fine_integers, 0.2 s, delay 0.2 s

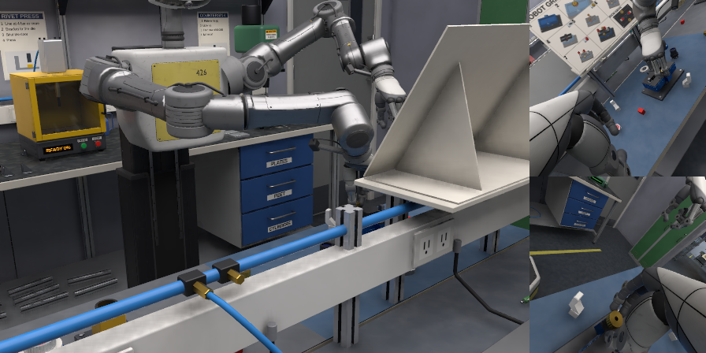R 636 145 87, 0 1 -100, -49 87 0, 29, tips 15 28 134, 26 73 135, 7 73 135, -11 43 71. L 501 418 213, 0 0 -100, -94 34 0, 12, tips 16 -31 122, 18 -71 123, 7 -47 80, -11 -43 71. Camera 1451 -762 501, -76 59 -27, 62 79 -2
63587,14471,8747,-7926,30338,89,2864,1488,2805,13395,2601,7307,13508,693,7270,13485,-1070,4332,7090,50136,41837,21283,-17984,25740,-8,1202,1642,-3091,12244,1772,-7143,12347,659,-4683,8010,-1074,-4311,7085

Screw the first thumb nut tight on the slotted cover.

63482,14398,8809,-9229,30031,-40,2840,1502,2792,13397,2601,7228,13504,694,7195,13484,-1074,4303,7120,50091,41792,21334,-17986,25743,-23,1192,1649,-3055,12230,1751,-7132,12348,623,-4745,8001,-1076,-4312,7044
